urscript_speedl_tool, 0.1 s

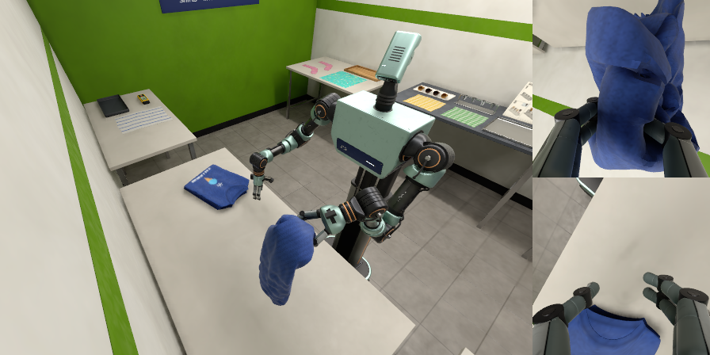R -44 993 981, -1 100 0, -24 0 -97, 60, tips 0 -39 146, 12 38 147, -12 38 147. L 91 622 441, -89 44 -14, 24 19 -95, 13, tips 0 14 143, 12 -16 146, -12 -16 146. Base. Camera 1895, 0 67 75, 100 0 0

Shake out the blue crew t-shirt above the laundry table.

speedl(in_tool([-0.004, -0.001, 0.002, 0.00, 0.00, 0.00]), a=5) # right
rq_move(134) # right
set_thumb([0.000, 0.000, 0.000]) # right
set_index([0.000, 0.000, 0.000]) # right
set_middle([0.000, 0.000, 0.000]) # right
speedl(in_tool([-0.038, -0.007, -0.001, 0.04, -0.10, 0.03]), a=5) # left
rq_move(255) # left
set_thumb([0.000, 0.000, 0.000]) # left
set_index([0.000, 0.000, 0.000]) # left
set_middle([0.000, 0.000, 0.000]) # left
set_base([0.000, 0.000, 0.00])
